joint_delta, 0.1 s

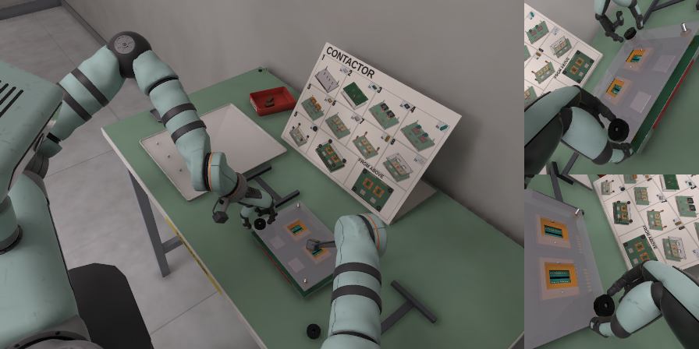R joints 86 58 -72 86 101 -57 21, 623 -149 919, 0 -2 -100, 74 67 -1, 22, tips 13 15 104, 13 64 105, 6 37 62. L joints 121 43 -110 114 76 -62 115, 502 15 917, -1 -1 -100, -97 24 1, 23, tips 12 -15 104, 12 -64 106, 5 -37 62. Torso joints 197. Base. Camera 211 -488 1647, 36 61 -70, 86 -51 0

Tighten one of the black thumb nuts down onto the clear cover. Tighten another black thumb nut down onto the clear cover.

R468457570387706407161499t500500500i500499500m500500499 L551419466465621380732501t500500500i500499500m500500500 T501 B500500500
